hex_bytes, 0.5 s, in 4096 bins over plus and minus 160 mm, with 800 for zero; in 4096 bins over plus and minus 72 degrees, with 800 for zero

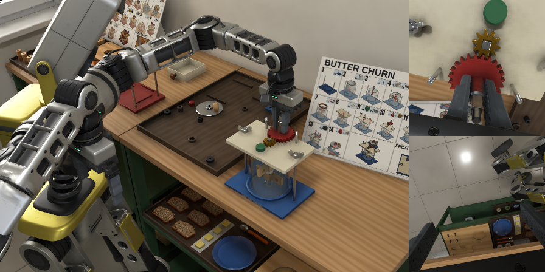R -260 638 747, 0 100 0, -71 0 70, 110. L 155 771 1110, 2 100 0, -70 1 72, 17. Base. Camera 970, -4 58 81, 100 7 0

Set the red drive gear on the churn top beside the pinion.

8008008008008008000008098047F57F2811807A8B800800800
